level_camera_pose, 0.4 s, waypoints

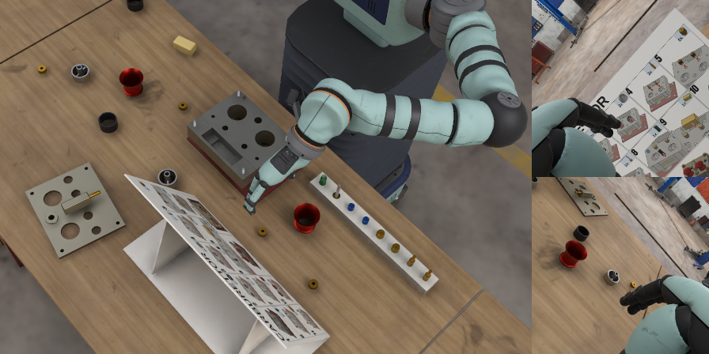R -173 1155 1232, 2 100 1, -73 2 -69, 81, tips 13 -10 103, 18 89 104, 3 89 105. L 73 1055 592, 0 100 1, 75 0 66, 81, tips 13 10 103, 18 -89 104, 3 -90 105. Base. Camera 2143, 5 86 50, 100 -6 0
R457789558502600501427502431081t500500500i500500500m500500500 L518764398500600501575500566081t500500500i500500500m500500500 B500500500

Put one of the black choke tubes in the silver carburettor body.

L523763383500600501576500565081
